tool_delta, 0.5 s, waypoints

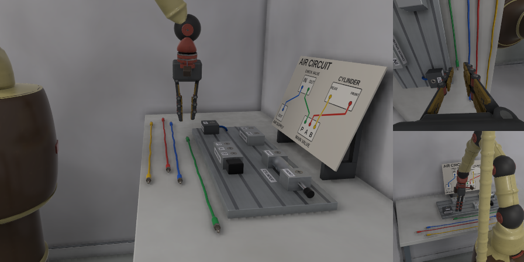R -34 251 1040, -2 99 13, -100 -1 -7, 28. Camera 1138, 0 29 96, 100 0 0

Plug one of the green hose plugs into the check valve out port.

R501493536500499493500
